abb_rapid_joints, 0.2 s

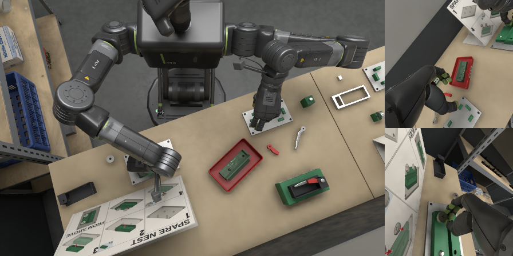R joints 128 13 -120 88 107 -106 159, 498 -136 54, -1 -1 -100, -11 -99 1, 7, tips 9 40 122, 23 65 126, 6 58 123, -10 40 61, -21 40 55. L joints 139 74 -80 139 101 -95 63, 330 246 192, 0 0 -100, -100 8 0, 52, tips 15 -13 124, 23 -80 125, 6 -81 125, -10 -41 66, -21 -39 59. Torso joints 177. Base. Camera 574 45 1009, -23 0 -97, -1 100 0
T_ROB_R: MoveAbsJ [127.9,12.9,-119.8,88.4,107.2,-105.7,159.5], vmax, fine, tool0;
T_ROB_R: g_MoveTo 6.9;
T_ROB_R: Set_thumb [9.2,39.6,121.9];
T_ROB_R: Set_index [23.3,65.3,125.8];
T_ROB_R: Set_middle [5.7,57.6,123.0];
T_ROB_R: Set_ring [-10.1,39.9,60.9];
T_ROB_R: Set_little [-21.3,39.5,55.1];
T_ROB_L: MoveAbsJ [138.9,74.2,-79.5,139.3,101.0,-95.3,62.5], vmax, fine, tool0;
T_ROB_L: g_MoveTo 52.0;
T_ROB_L: Set_thumb [15.2,-13.3,124.4];
T_ROB_L: Set_index [23.2,-80.1,125.4];
T_ROB_L: Set_middle [6.3,-80.5,125.1];
T_ROB_L: Set_ring [-10.3,-40.6,66.4];
T_ROB_L: Set_little [-21.4,-38.8,59.3];
Set_torso [177.0];
Set_base [0.0,0.0,0.0];

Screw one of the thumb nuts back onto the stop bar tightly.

T_ROB_R: MoveAbsJ [128.6,13.0,-119.3,87.9,107.1,-106.2,158.5], vmax, fine, tool0;
T_ROB_R: g_MoveTo 23.9;
T_ROB_R: Set_thumb [17.0,25.4,124.4];
T_ROB_R: Set_index [23.4,64.1,125.6];
T_ROB_R: Set_middle [6.3,65.4,125.7];
T_ROB_R: Set_ring [-10.1,40.3,63.2];
T_ROB_R: Set_little [-21.6,39.4,56.8];
T_ROB_L: MoveAbsJ [138.8,74.3,-79.5,139.3,101.0,-95.3,62.4], vmax, fine, tool0;
T_ROB_L: g_MoveTo 51.6;
T_ROB_L: Set_thumb [15.2,-12.7,124.4];
T_ROB_L: Set_index [23.3,-80.4,125.4];
T_ROB_L: Set_middle [6.3,-80.7,125.6];
T_ROB_L: Set_ring [-10.3,-40.6,66.5];
T_ROB_L: Set_little [-21.2,-38.8,59.3];
Set_base [0.1,0.0,0.0];
